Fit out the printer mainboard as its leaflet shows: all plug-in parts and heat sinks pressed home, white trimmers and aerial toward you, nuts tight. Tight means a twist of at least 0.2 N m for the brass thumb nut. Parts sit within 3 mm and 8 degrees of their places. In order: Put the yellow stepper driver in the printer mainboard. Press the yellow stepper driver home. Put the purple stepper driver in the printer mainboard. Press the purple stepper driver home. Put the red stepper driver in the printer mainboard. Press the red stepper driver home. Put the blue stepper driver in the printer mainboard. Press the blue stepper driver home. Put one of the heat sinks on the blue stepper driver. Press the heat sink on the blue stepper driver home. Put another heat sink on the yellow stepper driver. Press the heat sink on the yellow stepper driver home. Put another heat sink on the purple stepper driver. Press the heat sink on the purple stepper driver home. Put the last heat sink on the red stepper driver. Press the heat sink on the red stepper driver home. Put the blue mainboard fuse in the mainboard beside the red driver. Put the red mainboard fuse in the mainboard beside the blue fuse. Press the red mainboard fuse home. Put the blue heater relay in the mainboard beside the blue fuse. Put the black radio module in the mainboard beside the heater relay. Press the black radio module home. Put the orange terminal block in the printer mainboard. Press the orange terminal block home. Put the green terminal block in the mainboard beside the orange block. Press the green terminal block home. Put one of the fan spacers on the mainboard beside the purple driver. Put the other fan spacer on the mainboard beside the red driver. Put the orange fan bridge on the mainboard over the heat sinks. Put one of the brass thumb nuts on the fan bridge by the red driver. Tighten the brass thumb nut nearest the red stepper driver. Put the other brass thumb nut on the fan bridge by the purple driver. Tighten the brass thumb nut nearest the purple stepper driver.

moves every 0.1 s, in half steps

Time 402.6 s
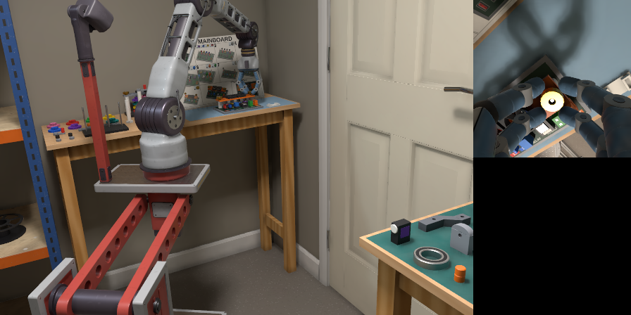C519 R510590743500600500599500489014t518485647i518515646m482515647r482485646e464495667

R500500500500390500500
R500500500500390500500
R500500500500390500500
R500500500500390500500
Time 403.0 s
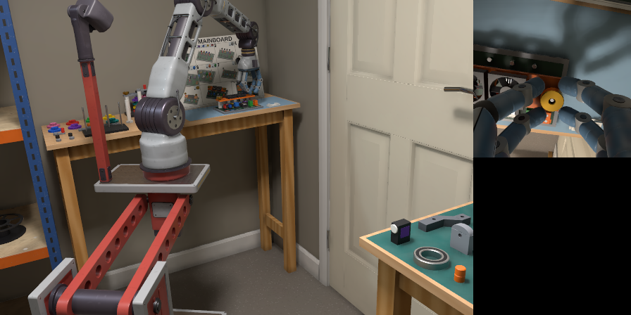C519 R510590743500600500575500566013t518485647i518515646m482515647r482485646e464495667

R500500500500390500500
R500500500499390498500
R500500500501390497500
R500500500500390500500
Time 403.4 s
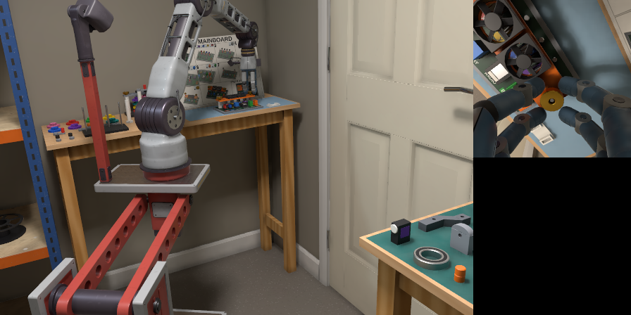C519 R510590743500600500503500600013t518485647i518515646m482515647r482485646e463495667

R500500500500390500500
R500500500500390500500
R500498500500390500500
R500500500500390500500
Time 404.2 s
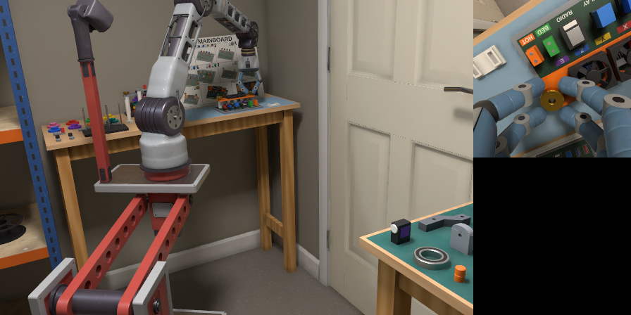C519 R510590743500600500400500494013t518485647i518514646m482515647r482485646e464495667

R500500500500390500500t500505500i500496500m500495500r500504500
R500502500500396500500t500505500
R500502500502434499500t500505500i500496500m500495500r500505500
R500502500t500505500i500496500m500495500r500505500
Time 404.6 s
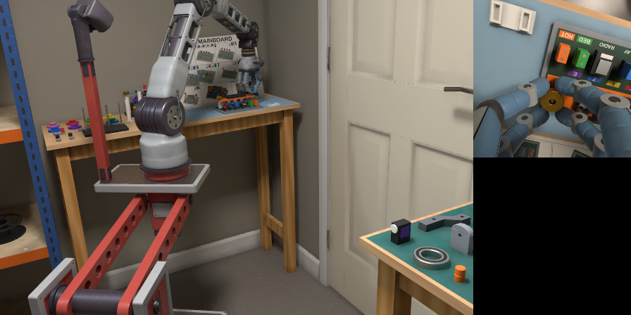C519 R510591743500600500427500432004t518491647i518511646m482510647r482489646e464495667

R500502500t500505500i500496500m500495500r500505500
R500504500500508500500i500495500m500495500r500505500
R500504500500546500500t500501500i500497500m500499500r500502500
R500502500498588501500t500505498i500494498m500493497r500506498
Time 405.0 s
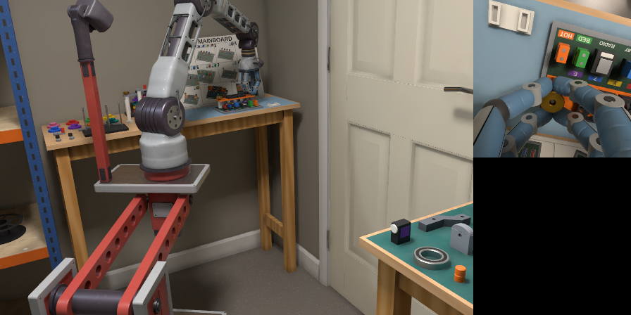C519 R510591743500600500418500442000t518494647i518507647m482507648r482493647e464495667

R500502500498606501500t500509496i500489495m500487494r500511495
R500502500500610500500t500512494i500486493m500484492r500514493
R500500500500610500500t500511495
R500500500501610502500i500487494m500485493
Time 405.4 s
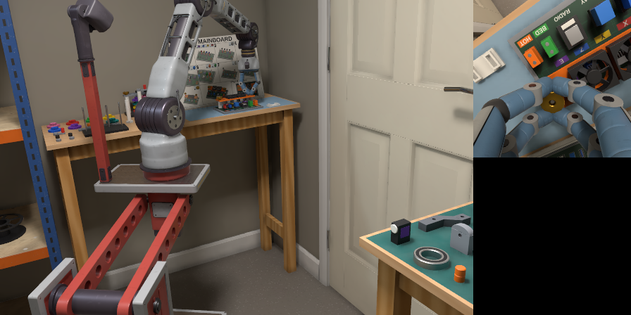C519 R510591743500600500402500519000t519495647i518506646m482506647r482495646e464496668

R500500500501610502500
R500500500500610500500
R500500500500610500500
R500500500500610500500
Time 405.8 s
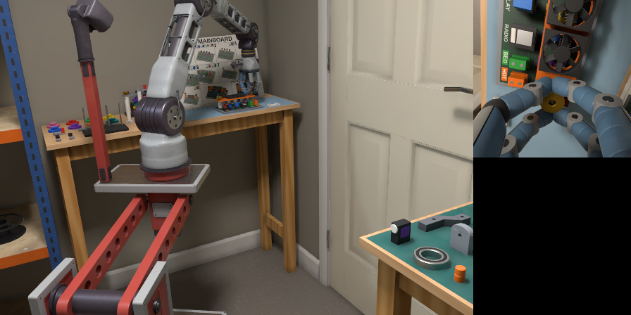C519 R510591743500600500447500585000t519495647i518506646m482506647r482495646e464496667

R500500500501612502500
R500500500501612502500
R500500500500610500500
R500500500500610500500
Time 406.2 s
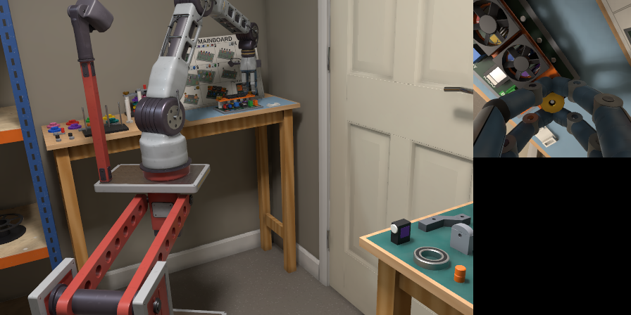C519 R510591743500600500527500596000t519495647i518506646m482506647r482495646e464495667

R500500500501610502500
R500500500501610502500
R500500500500610500500
R500498500500610500500
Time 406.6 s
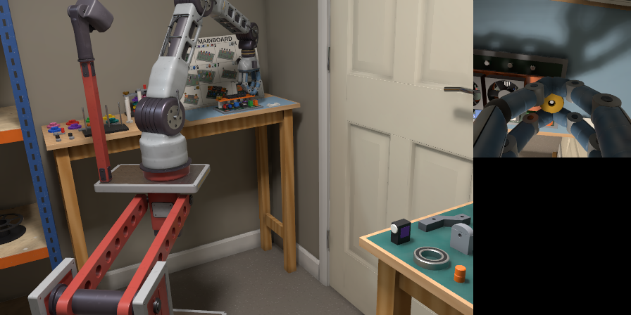C519 R510591743500600500589500545000t519497646i518504646m482506647r482495646e464496667

R500498500501610502500
R500500500501610502500
R500500500500610500500i500490495
R500500500500612500500
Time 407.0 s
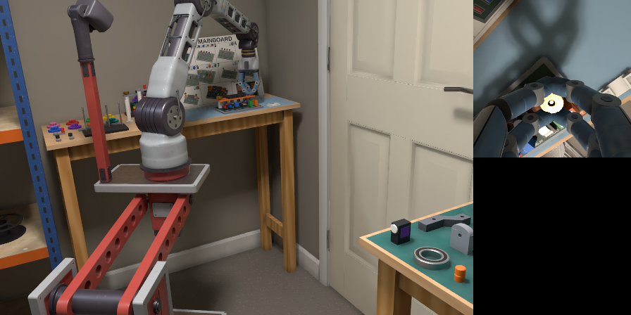C519 R511591743500600500594500465000t519497646i518504646m482506647r482495646e464496667

R500498500500612500500
R500498500501610502500i500489495
R498500501501610502500
R500500500500610500500
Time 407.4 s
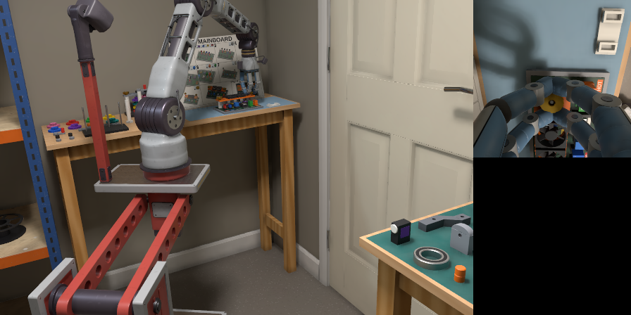C519 R510591743500600500537500407000t519497646i518504646m482506647r482495646e464495667

R500500500498610501500i500490495
R500498500500602500500
R500500500500564500500
R500500500500524500500i500489495
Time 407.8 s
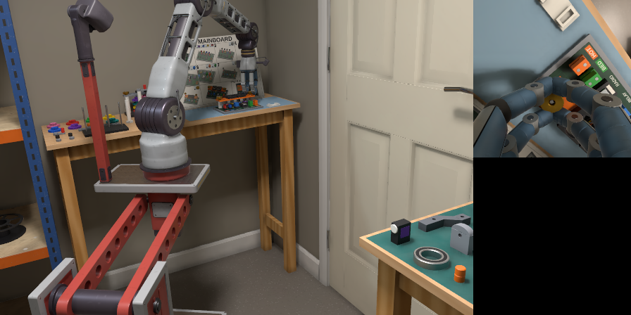C519 R510591743500600500471500404000t519497646i518504646m482506647r482495646e464495667

hold
hold
R500496500
R500494500500492500500t500504497i500494496m500491495r500508496
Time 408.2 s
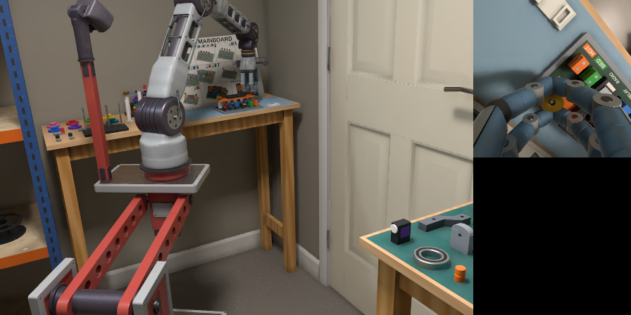C519 R510591743500600500469500405000t519497646i518504646m482506647r482495646e464495667

R500496500500454500500t500495499i500503499m500501498r500498499
R500496500500412500500t500489501i500509501m500507500r500492500
R500496500500394500500t499489502i500510502m500508501r500492501
R500498500500390500500t499493501i500508501m500507501r500493501
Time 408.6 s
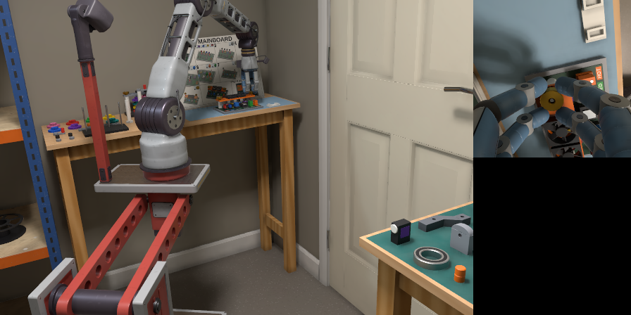C519 R510590743500600500532500405010t518487647i518512646m482512647r482487647e464495667

R500502500500390500500i500504500r500497500
R500502500500390500500i500501500r500499500
R500500500500390500500
R500500500500390500500
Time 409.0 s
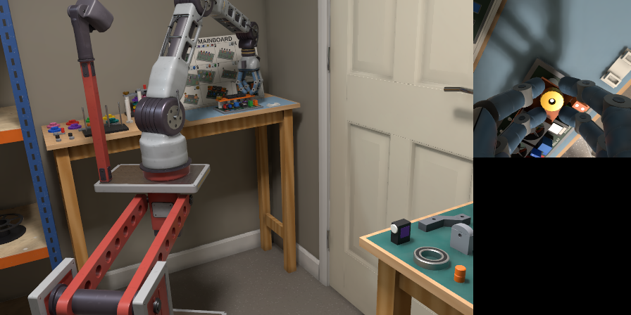C519 R510590743500600500591500459014t518485647i518515647m482515647r482486647e464496667

R500500500502390499500
R500500500502390499500
R500500500499390498500
R500500500499390498500
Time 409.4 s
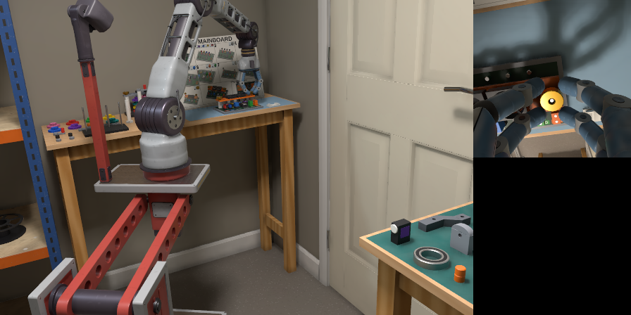C519 R510591743500600500592500540014t518485647i518515647m482515647r482486647e464495667

R500500500500390500500
R500500500500390500500
R500500500500390500500
R500500500500390500500
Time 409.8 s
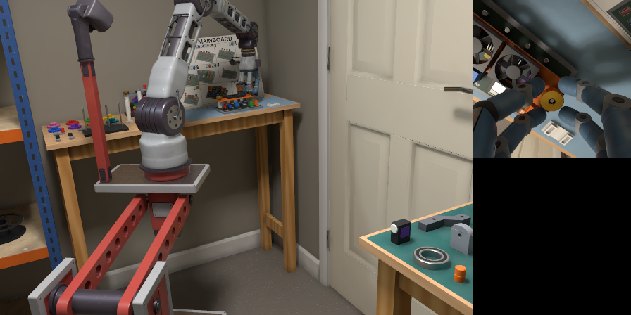C519 R510590743500600500533500594013t518486646i518515647m482515647r482486647e464495667

R500500500500390500500
R500500500499390498500
R500500500499390498500
R500500500500390500500
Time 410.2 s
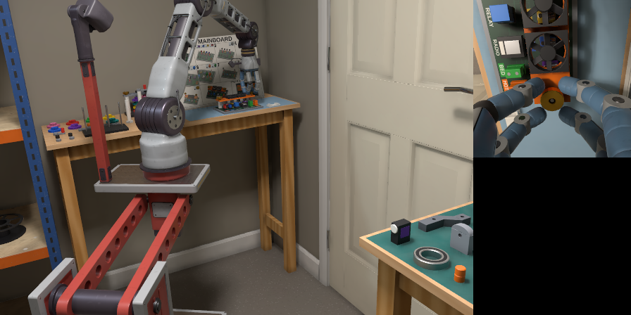C519 R510591743500600500453500588013t518485647i518515647m482515647r482486647e463495667

R500500500500390500500
R500500500500390500500
R500500500500390500500
R500500500499390498500
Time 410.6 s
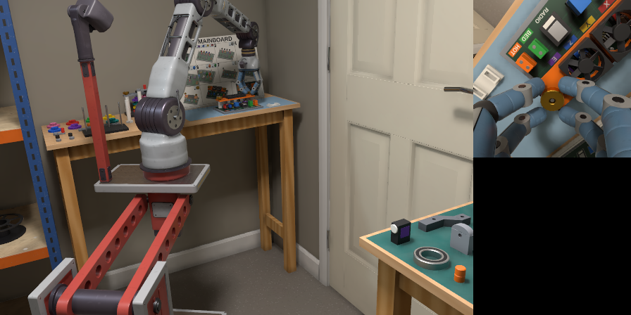C519 R511590743500600500403500525013t518485647i518514647m482515647r482486647e464496667

R500500500499390498500
R500500500500390500500t500502500i500498500m500498500r500502500
R500500500500390500500t500505500i500495500m500495500r500505500
R500500500500396500500m500495500r500505500
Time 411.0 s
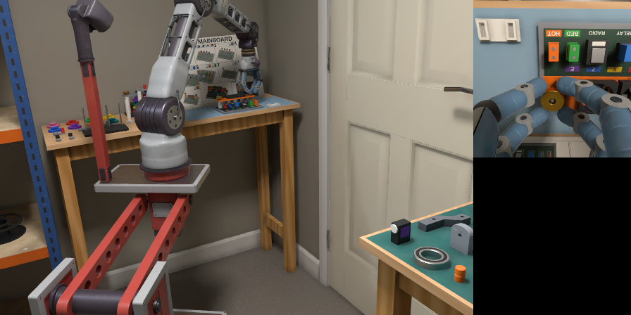C519 R510590743500600500416500446007t518489647i518512647m482512647r482488647e464496667

R500502500500434500500t500505500i500495500m500494500r500505500
R500504500t500505500i500495500m500494500r500505500
Rt500505500i500495500m500494500r500505500
R500504500500508500500t500502499i500497499m500496499r500503499
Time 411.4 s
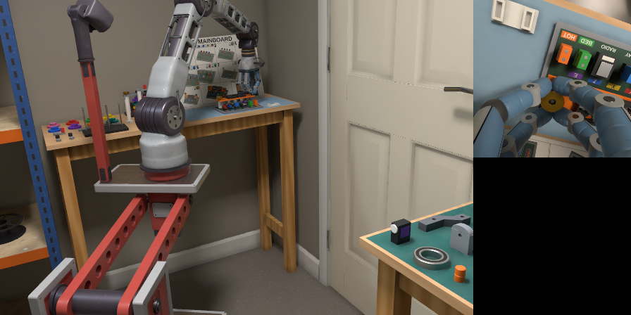C519 R510591743500600500427500432000t518493647i518507647m482507648r482493647e464496668

R500504500500546500500t500506497i500491496m500491496r500509496
R500502500500588500500t500510495i500486493m500486493r500514493
R500500500500606500500i500486494m500485493r500515494
R500500500500610500500t500510496r500514494
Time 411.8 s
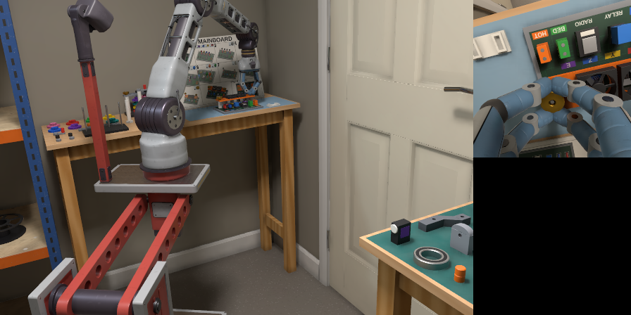C519 R510591743500600500401500488000t518494646i518505646m482506647r482495646e464496668

R500500500500610500500
R500500500500610500500
R500500500501610502500
R500500500501610502500
